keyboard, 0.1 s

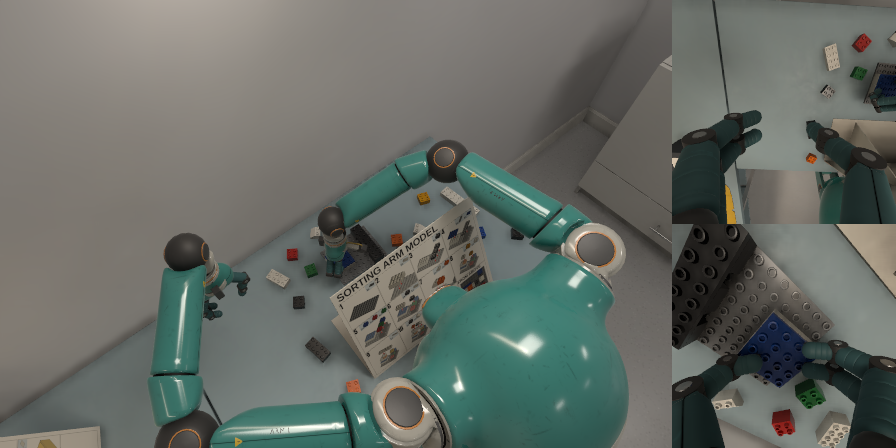R -92 1101 528, -2 100 3, -20 2 -98, 37, tips 0 -30 127, 12 25 127, -12 25 128. L -320 867 331, 0 100 0, 81 0 59, 49, tips 0 34 145, 12 -32 146, -12 -32 146. Base. Camera 1932, -8 86 51, 100 9 0

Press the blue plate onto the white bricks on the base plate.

R> x16
